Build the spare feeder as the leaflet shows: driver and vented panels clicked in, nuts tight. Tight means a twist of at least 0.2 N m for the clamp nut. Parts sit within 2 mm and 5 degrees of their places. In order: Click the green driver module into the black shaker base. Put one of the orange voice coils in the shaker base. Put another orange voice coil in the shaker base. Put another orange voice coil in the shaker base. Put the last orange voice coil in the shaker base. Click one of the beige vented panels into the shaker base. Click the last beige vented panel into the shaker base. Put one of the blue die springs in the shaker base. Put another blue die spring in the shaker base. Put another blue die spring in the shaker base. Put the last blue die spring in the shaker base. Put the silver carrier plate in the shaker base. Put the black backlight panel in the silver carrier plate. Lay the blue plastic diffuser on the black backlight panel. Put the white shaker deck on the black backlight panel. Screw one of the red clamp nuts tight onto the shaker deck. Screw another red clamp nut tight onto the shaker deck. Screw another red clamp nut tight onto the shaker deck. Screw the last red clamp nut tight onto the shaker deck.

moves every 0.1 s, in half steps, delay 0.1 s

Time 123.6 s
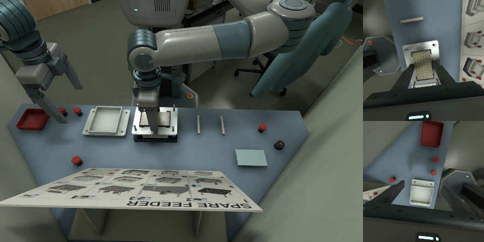C556 R414614344501600500502500600128e341535387 L479629339500600500499500400068e562555360

L502476504
L514458497
L533440491
L562436479
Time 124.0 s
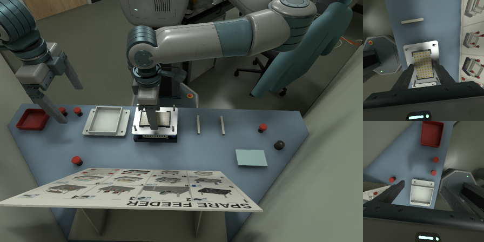C556 R414614344501600500502500600128e341535387 L480626339500600500499500400068e562554360

L594448467
L619468459
L632488453e593496541
L638500452500500500503
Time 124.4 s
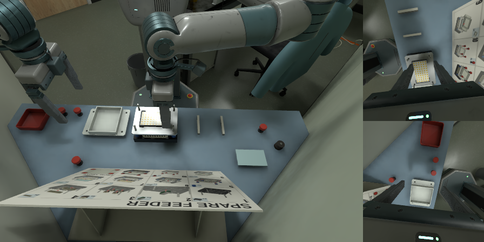C556 R414614344501600500502500600128e341535387 L492617335500600500499500400068e573550364

L638508452
L638510452
L638512452
L638512452498502499500
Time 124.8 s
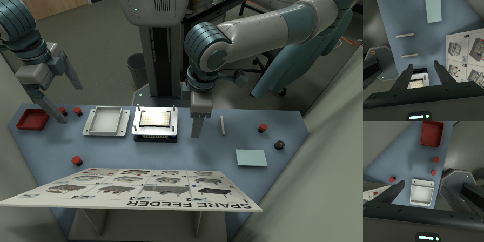C556 R414614344501600500502500600128e341535388 L514618327499600500499500400071e587551371

L636512454
L636514454
L635518453e539510528
L628528456e531512523
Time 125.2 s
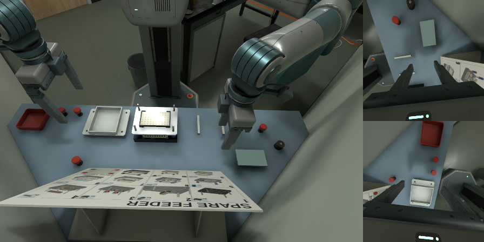C556 R414614344501600500502500600128e341535387 L537620319499600500498500400071e598553379

L616536460
L589542471
L558542481
L530536491
